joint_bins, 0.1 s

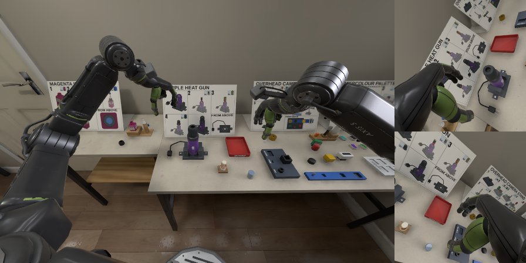R joints 88 37 -64 110 -116 95 -124, 502 -115 258, 1 0 -100, 99 15 1, 62, tips 15 8 124, 23 84 125, 6 84 125, -10 40 66, -21 39 60. L joints 77 50 -41 101 76 -95 16, 510 244 285, -1 0 -100, -90 44 1, 70, tips 15 -4 124, 24 -89 125, 6 -90 125, -10 -40 66, -21 -39 60. Torso joints 352. Base. Camera 105 20 550, 74 18 -65, 23 -97 0

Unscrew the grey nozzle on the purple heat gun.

126 132 129 135 131 127 128 145 128 134 128 128 125 128 127 125 128 128 128 128 128 128 127 125 116 125 119 132 135 106 186 128 127 128 128 127 128 127 130 128 127 128 128 128 128 128 128 128 128 128
